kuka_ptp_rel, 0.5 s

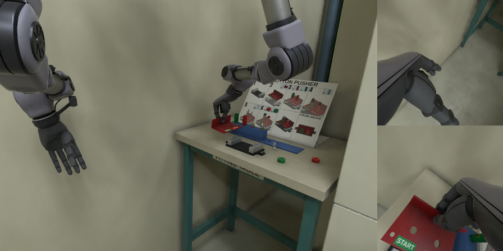R joints -15 21 99 35 -52 -26, 372 -347 953, -5 -2 -100, 92 40 -5, 0, tips 14 39 124, 21 52 125, 5 52 124, -12 43 56, -28 39 51. L joints -39 6 114 21 -70 8, 128 230 934, -52 -32 -79, -84 1 54, 96, tips 15 12 123, 26 -105 124, 5 -106 125, -16 -106 122, -40 -102 103. Torso joints 730. Base. Camera -553 123 1253, 90 -31 -30, -32 -95 1

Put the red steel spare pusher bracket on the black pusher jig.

R: PTP_REL {A1 -8.28, A2 -1.42, A3 3.37, A4 -24.18, A5 4.67, A6 40.32}
